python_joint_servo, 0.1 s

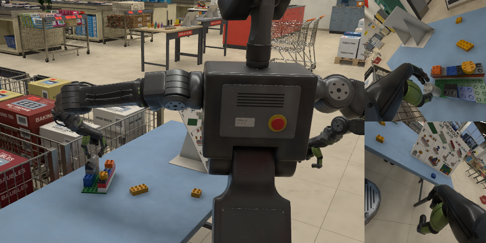R joints -28 75 -3 129 65 -39 -9, 311 -275 102, 0 0 -100, 71 71 0, 26, tips 16 18 106, 16 76 108, 6 43 74, -10 40 67, -21 39 60. L joints 44 78 -69 56 138 -69 -102, 371 557 93, -1 -2 -100, -49 87 -1, 29, tips 14 -23 124, 24 -67 126, 6 -68 125, -11 -43 56, -22 -42 51. Torso joints 467. Base. Camera -972 184 748, 94 2 -35, 2 -100 2
right.servo_j([-0.486, 1.303, -0.048, 2.243, 1.130, -0.678, -0.158])
right.gripper.move(0.026)
right.move_thumb(0.016, 0.018, 0.106)
right.move_index(0.016, 0.076, 0.108)
right.move_middle(0.006, 0.043, 0.074)
right.move_ring(-0.010, 0.040, 0.067)
right.move_little(-0.021, 0.039, 0.060)
left.servo_j([0.768, 1.363, -1.207, 0.975, 2.400, -1.205, -1.786])
left.gripper.move(0.029)
left.move_thumb(0.014, -0.023, 0.124)
left.move_index(0.024, -0.067, 0.126)
left.move_middle(0.006, -0.068, 0.125)
left.move_ring(-0.011, -0.043, 0.056)
left.move_little(-0.022, -0.042, 0.051)
torso.move(0.467)
base.move(0.000, 0.000, 0.000)

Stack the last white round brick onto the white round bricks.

right.gripper.move(0.027)
right.move_thumb(0.017, 0.018, 0.106)
right.move_ring(-0.010, 0.040, 0.066)
right.move_little(-0.022, 0.039, 0.059)
left.servo_j([0.776, 1.434, -1.191, 1.108, 2.382, -1.190, -1.723])
left.gripper.move(0.050)
left.move_thumb(0.014, -0.014, 0.124)
left.move_index(0.024, -0.079, 0.125)
left.move_middle(0.006, -0.079, 0.125)
left.move_ring(-0.010, -0.040, 0.060)
left.move_little(-0.022, -0.041, 0.054)
